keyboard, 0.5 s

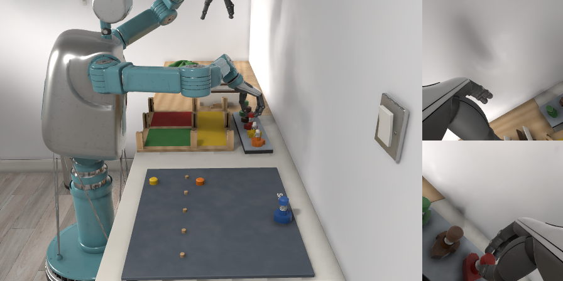R 153 570 1531, 4 100 1, 100 -4 6, 18, tips 15 30 124, 21 64 125, 4 63 125. L 24 238 1756, 0 100 0, -97 0 -25, 96, tips 15 12 123, 21 -106 124, 4 -106 125. Base. Camera 652, 0 41 91, 100 0 0

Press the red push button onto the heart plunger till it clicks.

R> r3 w2 k1 e3 j1 x15 thumb 0 1 0
